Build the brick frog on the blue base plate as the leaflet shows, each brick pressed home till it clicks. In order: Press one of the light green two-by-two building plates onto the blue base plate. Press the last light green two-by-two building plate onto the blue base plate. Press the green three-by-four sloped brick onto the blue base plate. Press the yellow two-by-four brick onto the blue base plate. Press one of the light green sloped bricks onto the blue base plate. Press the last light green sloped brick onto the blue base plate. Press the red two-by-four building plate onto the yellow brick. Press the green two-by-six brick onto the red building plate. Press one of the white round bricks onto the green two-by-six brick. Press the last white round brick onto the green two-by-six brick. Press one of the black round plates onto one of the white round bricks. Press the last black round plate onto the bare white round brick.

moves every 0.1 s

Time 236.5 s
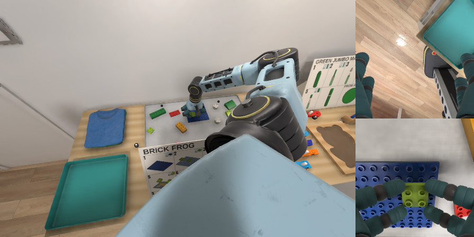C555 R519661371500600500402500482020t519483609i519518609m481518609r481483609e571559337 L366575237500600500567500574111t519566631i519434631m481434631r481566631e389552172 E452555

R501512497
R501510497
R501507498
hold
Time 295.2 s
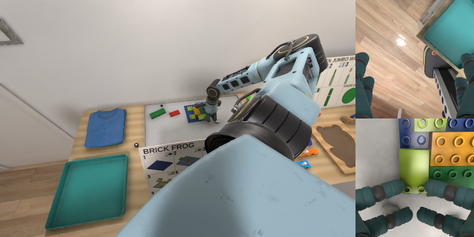C555 R542662371500600502482498598020t519482608i519518608m481510605r481490605e577549334 L366575237500600500567500574111t519566631i519434631m481434631r481566631e389552172 E452555

R500498500t500503499i500495498
Rt500500499i500500499m500501501r500500501
Rt500498500i500502500m500503501r500497501
Rt500496500i500505500m500505501r500495501
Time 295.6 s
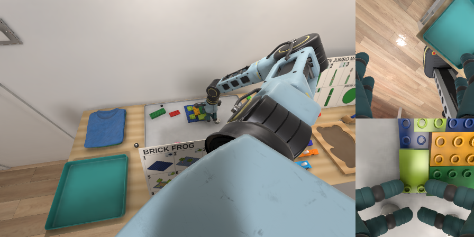C555 R542662370500600502482498598022t519481608i519519608m481511606r481489606e577549333 L366575237500600500567500574111t519566631i519434631m481434631r481566631e389552172 E452555

Rt500495501i500506501m500511502r500489502
Rm500511502r500489502
Rm500509502r500491502
Rm500505502r500495502
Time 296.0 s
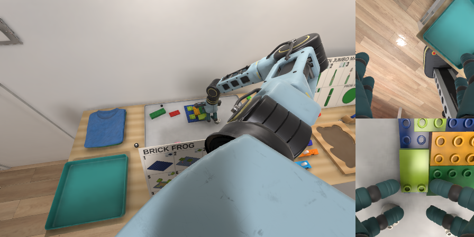C555 R542662370500600502482498598031t519476609i519524609m481522608r481478608e577549333 L366575237500600500567500574111t519566631i519434631m481434631r481566631e389552172 E452555

hold
Rr500498501
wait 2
R500497499m500501500
R500494499
R500490499
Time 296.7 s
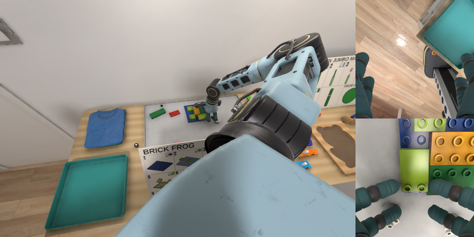C555 R542661370500600502482498598031t519476609i519524609m481524609r481476609e577549333 L366575237500600500567500574111t519566631i519434631m481434631r481566631e389552172 E452555

R499489499
R496491498500504500500
R493494496500509500500t500505500i500495500m500495500r500505500
R493497495500519500500
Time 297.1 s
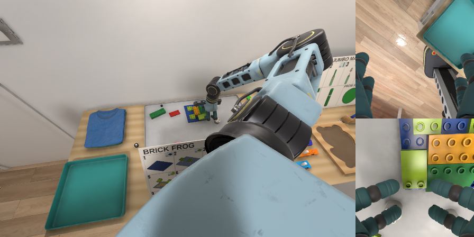C555 R541659370501600502486498599030t519477609i519523609m481523609r481477609e578547333 L366575237500600500567500574111t519566631i519434631m481434631r481566631e389552172 E452555

R495499494500528500500t500505500i500495500m500495500r500505500
R496499493499537500500t500505500i500495500m500495500r500505500
R496499491499542501500t500505500i500495500m500495500r500505500
R494499491500545501500t500505500i500495500m500495500r500505500
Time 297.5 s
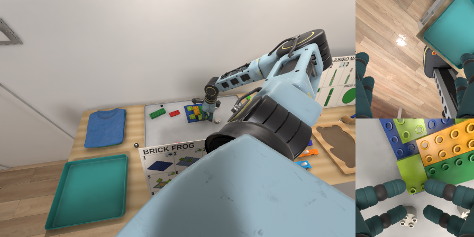C555 R539658368501600501522499598016t519484609i519517609m481517609r481483609e578547333 L366575237500600500567500574111t519566631i519434631m481434631r481566631e389552172 E452555

R494499491500546500500t500505500i500495500m500495500r500505500
R493500492500547500500t500505500i500495500m500495500r500505500
R492500492500547501500t500505500i500495500m500495500r500505500
R491499493500547501500t500505500i500495500m500495500r500505500
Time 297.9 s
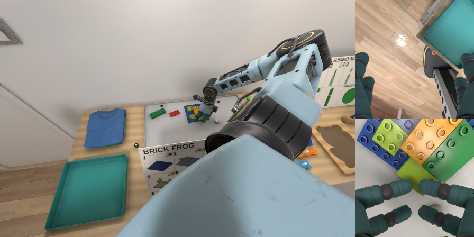C555 R537658365501600500568499573004t519491609i519511609m481511609r481489609e578547333 L366575237500600500567500574111t519566631i519434631m481434631r481566631e389552172 E452555

R490499493500545501500t500505500i500495500m500495500r500505500
R491499494500541500500t500504500i500495500m500495500r500505500
R491499495500536500500t500501500i500499500m500499500r500501500
R491499497500527500500t500503498i500495497m500496497r500504497
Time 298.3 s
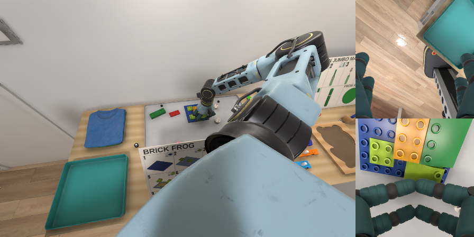C555 R534658363501600500594499534000t519494610i519507610m481507609r481493609e577548333 L366575237500600500567500574111t519566631i519434631m481434631r481566631e389552172 E452555

R491499498500518501500t500507494i500490491m500490492r500510492
R494502499500510501500t500510491i500485487m500486488r500514488
R497505499t500510492i500485487m500486488r500514488
R499506499
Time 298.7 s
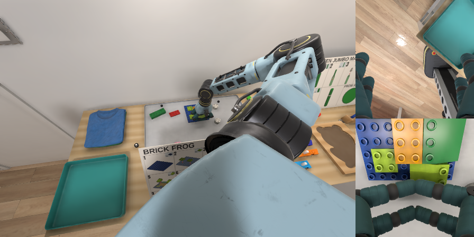C555 R532659363500600500598500518000t519496608i519506608m481505608r481495608e577550333 L366575237500600500567500574111t519566631i519434631m481434631r481566631e389552172 E452555

hold
hold
hold
hold
R502503499
